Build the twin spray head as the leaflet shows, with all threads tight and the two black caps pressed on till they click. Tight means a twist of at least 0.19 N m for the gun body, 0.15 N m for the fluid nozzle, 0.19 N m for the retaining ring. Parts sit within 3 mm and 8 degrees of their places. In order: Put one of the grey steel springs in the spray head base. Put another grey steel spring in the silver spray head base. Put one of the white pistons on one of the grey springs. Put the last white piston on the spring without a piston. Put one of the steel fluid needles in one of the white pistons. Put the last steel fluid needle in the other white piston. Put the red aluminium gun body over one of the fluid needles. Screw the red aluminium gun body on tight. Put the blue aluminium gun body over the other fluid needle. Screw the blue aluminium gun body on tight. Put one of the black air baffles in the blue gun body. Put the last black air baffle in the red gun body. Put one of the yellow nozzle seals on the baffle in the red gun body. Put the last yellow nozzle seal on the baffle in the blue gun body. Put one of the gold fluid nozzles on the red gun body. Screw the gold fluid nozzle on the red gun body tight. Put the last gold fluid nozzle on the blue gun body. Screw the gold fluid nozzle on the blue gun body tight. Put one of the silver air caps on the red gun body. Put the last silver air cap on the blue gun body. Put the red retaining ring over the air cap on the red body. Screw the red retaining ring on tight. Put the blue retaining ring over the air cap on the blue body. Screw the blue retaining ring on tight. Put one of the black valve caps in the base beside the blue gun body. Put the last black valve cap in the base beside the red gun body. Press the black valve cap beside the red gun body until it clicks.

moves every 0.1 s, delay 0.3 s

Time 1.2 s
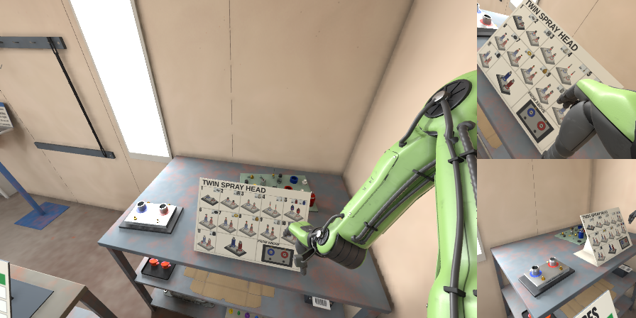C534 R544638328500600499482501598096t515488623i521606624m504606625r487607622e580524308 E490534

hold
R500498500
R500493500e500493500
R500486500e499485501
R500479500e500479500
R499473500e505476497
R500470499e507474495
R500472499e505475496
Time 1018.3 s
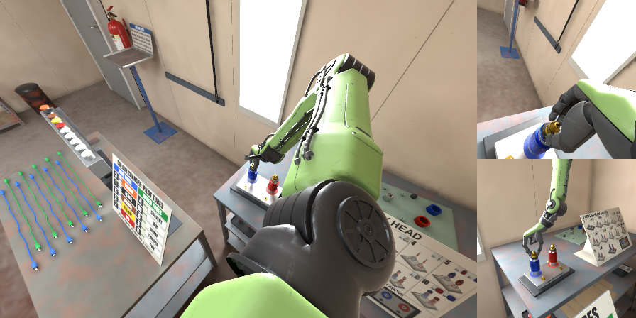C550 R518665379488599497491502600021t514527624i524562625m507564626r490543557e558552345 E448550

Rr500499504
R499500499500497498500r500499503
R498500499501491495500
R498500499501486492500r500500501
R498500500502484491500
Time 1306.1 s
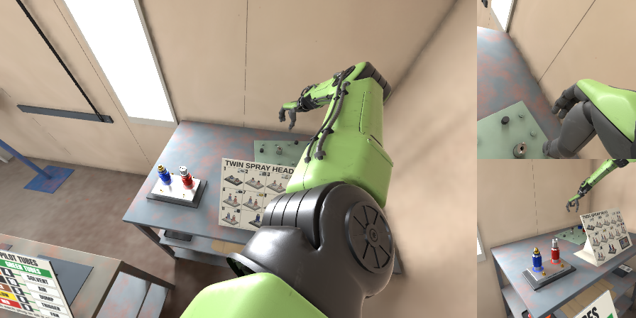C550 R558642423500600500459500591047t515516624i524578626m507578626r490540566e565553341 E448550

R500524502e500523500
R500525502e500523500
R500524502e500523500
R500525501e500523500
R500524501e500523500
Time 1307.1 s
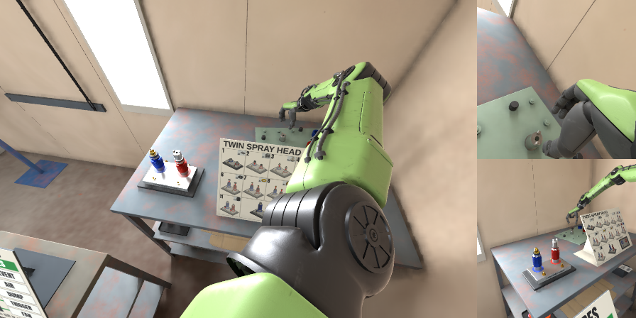C550 R558642423500600500459500591047t515516624i524578626m507578626r490540566e565553341 E448550

R500511501e499515501
R500505500500500500500
hold
hold
hold
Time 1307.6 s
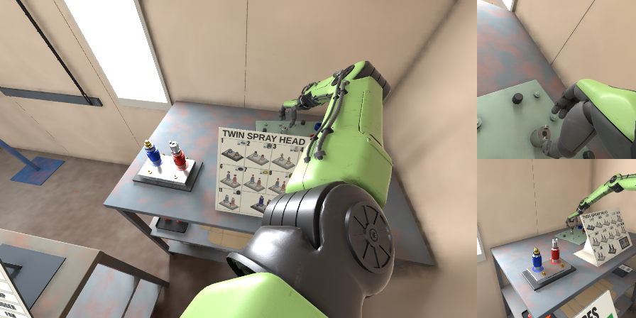C550 R558641424500600499459501591047t515516624i524578626m507578626r490540566e565554341 E448550

hold
hold
R500504500e500504500
R500512500e500512500
R500520500e500520500
R500523500e500523500
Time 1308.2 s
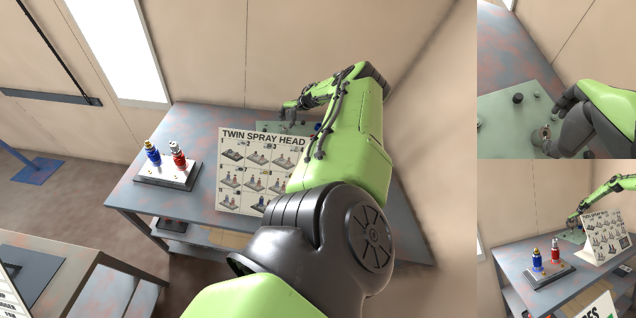C550 R558641424500600499459501591047t515516624i524578626m507578626r490540566e565554341 E448550

R500521500e500521500
R499514500e500514500
hold
hold
R500499499
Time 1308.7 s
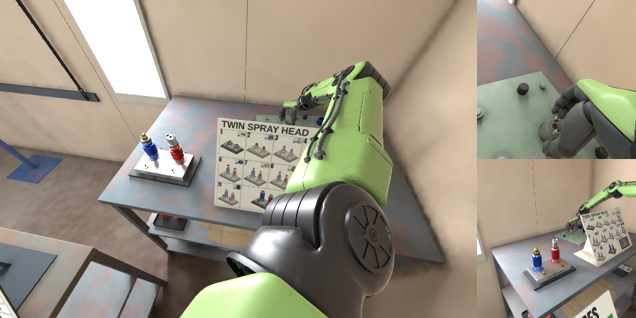C550 R558641424500600499459501591047t515516624i524578626m507578626r490540566e565553341 E448550

hold
hold
Rt500505500i500495500m500494500
hold
Rt500505500i500494500m500494500
Rt500505500i500494500m500494500
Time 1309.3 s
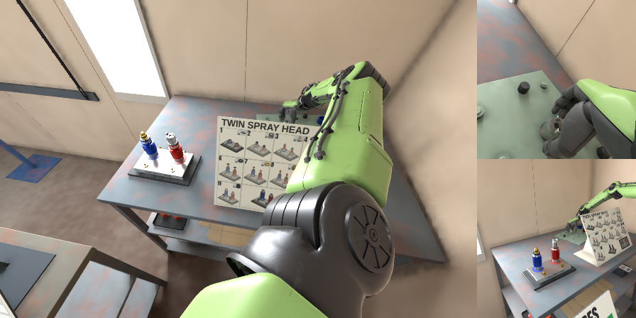C550 R558641424500600499459501591047t515516624i524578626m507578626r490540566e565554341 E448550

Rt500504500i500494500m500494500
Rt500504500i500494500m500494500
Rt500505500i500494500m500494500
Rt500505500i500494500m500494500
Rt500500499i500494500m500499500
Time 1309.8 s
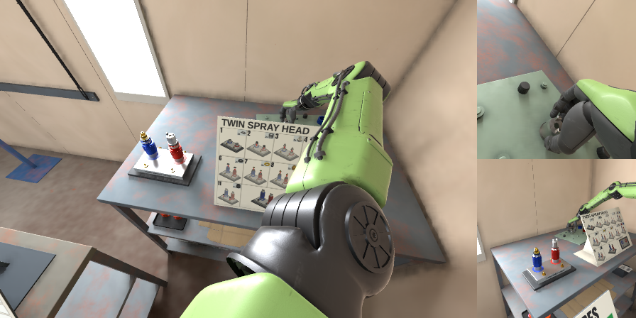C550 R558641424500600499459501591029t515524625i524568626m506567626r490540566e565554341 E448550

Rt500505499i500498499m500497499
Rt501511497i499497498m500496497r500500498
Rt501510498i499498499m500497498r500500497
Ri499497499r500500497
Rm499496499r500500497
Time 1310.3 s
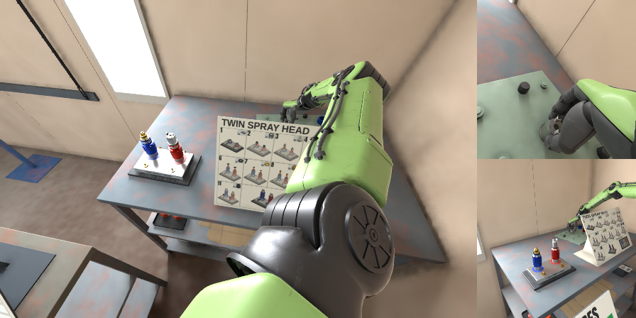C550 R558641424500600499459501591024t515524625i524563626m507563626r490540566e565554341 E448550

Rr500500497
hold
Rr500500497
hold
hold
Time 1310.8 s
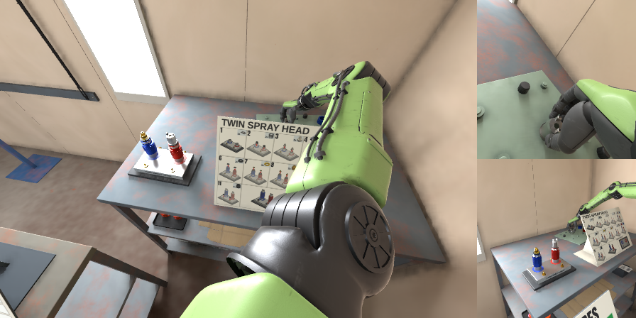C550 R558641424500600499459501591023t515526624i524564626m506564626r490540561e565554341 E448550

R500499500r500501499
R500496500e500496500
R500491500e500492500
R499486499r500501499e500486500
R499482499e500482500
R500478499e500479500
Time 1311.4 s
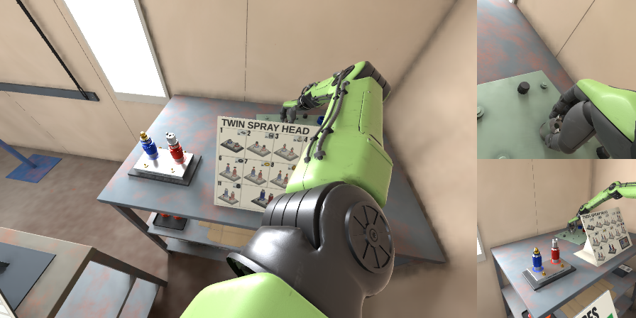C550 R558641424500600499459501591023t515526624i524564625m506564626r490541558e565554341 E448550

R500474499e500477500
R500470499e499476501
R499471499e499476501
R499473499e499477500
R499476498e500477500
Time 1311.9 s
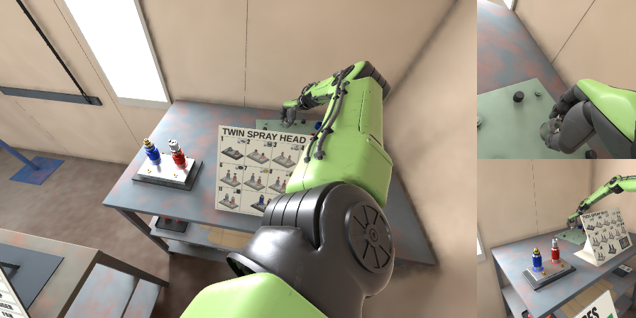C550 R558641424500600499459501591023t515526624i524564625m506564626r490542557e565554341 E448550

R500476498e500477500
R500474498e500477500
R500474498t499508499e500477500
R499474498e500477500
R499475498e500477500
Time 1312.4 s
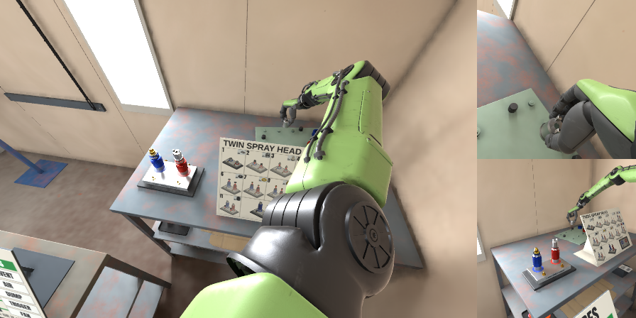C550 R558640424499600499459501591023t515526624i524564625m506564626r490542557e565554341 E448550

R500475498e500477500
R500475498e500477500
R500476498e500477500
R499475498t501508498i499496499e500477500
R499474498e500477500
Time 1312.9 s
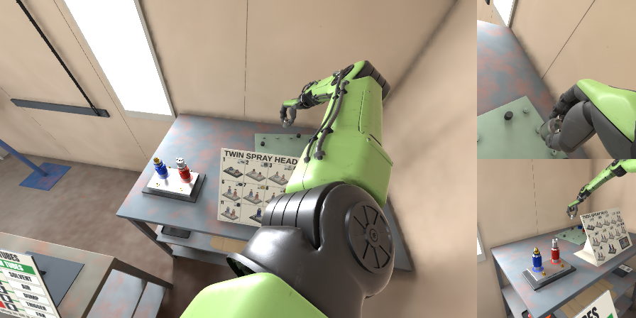C550 R558640424499600499459501591023t514526625i524564625m506564626r490542557e565554341 E448550

R500474498e500477500
R500475498r500501499e500477500
R500476498e500477500
R499474498e500477500
R499475498e500477500
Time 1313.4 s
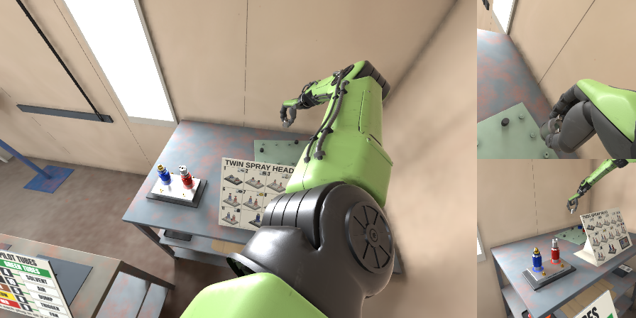C550 R558640424499600499459501591023t514526624i523564625m506564626r490542557e565554341 E448550

R499477499e500477500
R500482498e501479499
R500488498e501485499
R500494499e500493500
hold
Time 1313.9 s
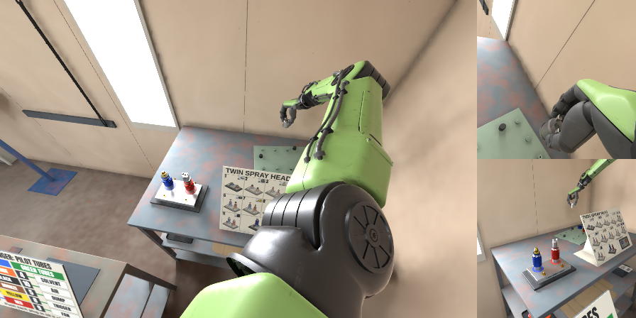C550 R558640424499600499459501591023t514526624i523564625m506564626r490543556e565554341 E448550

hold
hold
hold
hold
B500500502
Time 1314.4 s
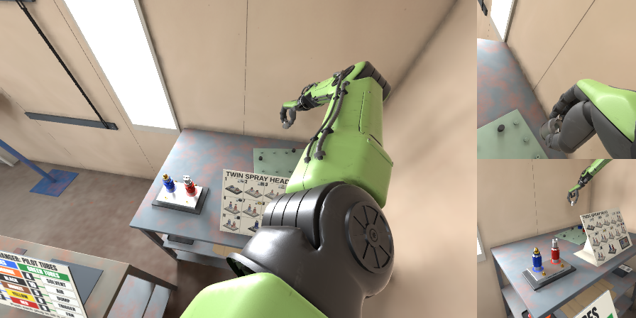C550 R558641424500600499459501591023t514526624i523564625m506564626r490543556e565554341 E448550

B500500510
B500500523
R498499500 B500500537
R496499500 B500500548
B500500558
